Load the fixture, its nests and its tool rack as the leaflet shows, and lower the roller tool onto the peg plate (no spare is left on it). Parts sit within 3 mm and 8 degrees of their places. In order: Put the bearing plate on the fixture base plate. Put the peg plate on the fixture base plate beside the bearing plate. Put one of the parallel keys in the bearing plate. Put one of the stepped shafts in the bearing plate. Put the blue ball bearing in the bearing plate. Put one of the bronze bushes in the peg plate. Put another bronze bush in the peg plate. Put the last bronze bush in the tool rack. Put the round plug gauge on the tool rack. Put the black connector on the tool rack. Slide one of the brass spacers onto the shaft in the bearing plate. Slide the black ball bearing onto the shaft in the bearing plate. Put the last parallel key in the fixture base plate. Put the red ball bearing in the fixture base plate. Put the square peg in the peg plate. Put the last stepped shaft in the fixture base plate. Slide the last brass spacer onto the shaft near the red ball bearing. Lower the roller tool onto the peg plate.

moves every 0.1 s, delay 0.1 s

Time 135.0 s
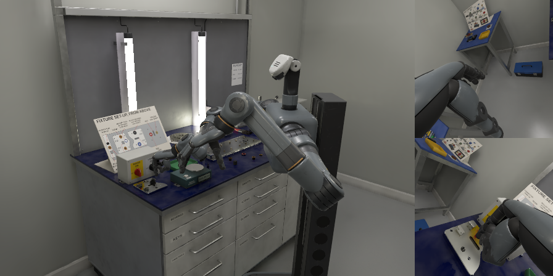C518 R442660606472596509409471528000t524544581i523547624m506544575r487540567e513612679 L496598485500600499600500498096t517513622i529394623m506393625r482393621e585611470

R500500501500500501500
hold
R500500500
R500502500
R502513500
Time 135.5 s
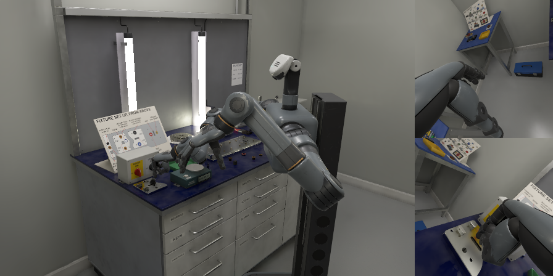C518 R442661607470595509409469528000t524544581i523547624m506544575r487540567e513613679 L496598485500600500600500498096t517513622i529394623m506393625r482393621e585611470

R503525500
R503527500e502510498
R501523500e501507497
R500516500
R500511500
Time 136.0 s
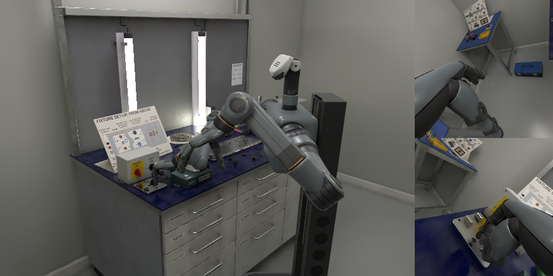C518 R443672607470595509409469528000t524544581i523547624m506544575r487540567e514617678 L496598485500600499600500498096t517513622i529394623m506393625r482393621e585611470

hold
hold
R500504500i500499500
hold
R501504500
R504504497
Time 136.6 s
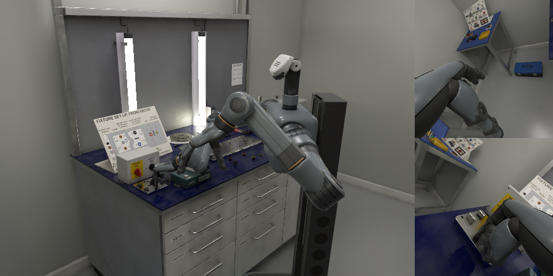C518 R443674606470595509409468528000t524544581i523547624m506544575r487540567e514618677 L496597485500600499600500498096t517513622i529394623m506393625r482393621e585611470

R507504493
R510504490500500499500
R511503489
R511503489
R511504489i500498499
